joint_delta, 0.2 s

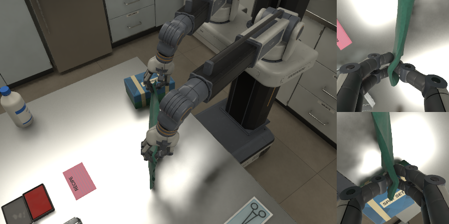R joints -31 102 147 -14 -94 61, 583 79 1042, 22 -15 -96, 81 -52 27, 0, tips 0 -6 143, 12 7 146, -12 6 145. L joints 17 100 255 12 -89 -49, 745 330 1042, 23 -14 -96, -81 52 -27, 0, tips 0 6 143, 12 -7 145, -12 -7 145. Torso joints 655. Camera 963 734 1810, -36 -53 -77, -82 57 0

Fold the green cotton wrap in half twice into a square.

R487492491501503514500t500508496i500492497m500494498 L509493489502504489501t500493497i500504498m500506498
